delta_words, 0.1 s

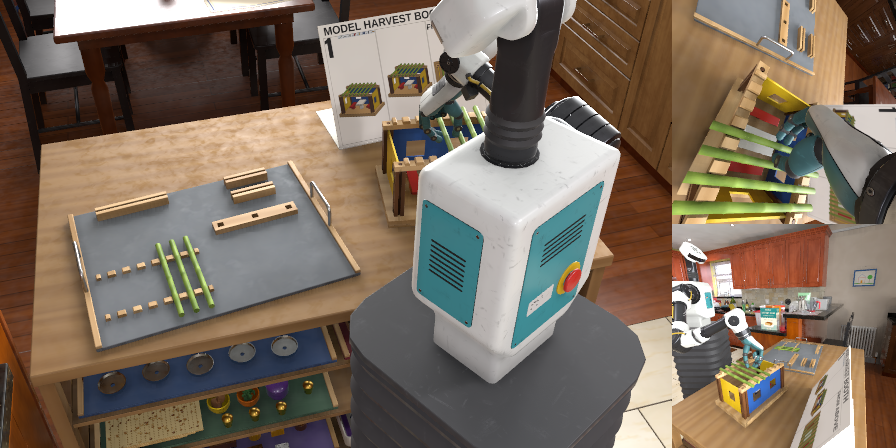R 222 907 1393, 32 94 13, -94 30 15, 21, tips 15 29 124, 23 64 125, 6 65 125, -10 40 65, -21 39 59. Base. Camera 1076, -1 64 77, 100 2 0

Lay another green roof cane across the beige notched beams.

R up 9 away 1 open 1t500501500i500500500m500500500r500500501l500500501
